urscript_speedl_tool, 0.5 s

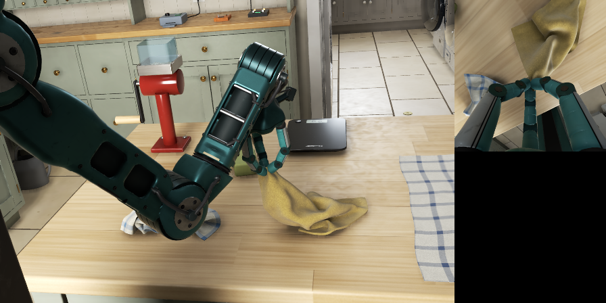R 27 445 887, 5 100 9, 22 7 -97, 0, tips 0 -7 153, 8 5 151, -7 4 153. Camera 1466, -5 41 91, 99 11 0

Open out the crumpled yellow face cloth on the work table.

speedl(in_tool([0.010, -0.115, -0.175, 0.13, 0.12, 0.22]), a=5)
rq_move(183)
set_thumb([0.000, 0.000, 0.000])
set_index([0.000, 0.000, 0.000])
set_middle([0.000, 0.000, 0.000])
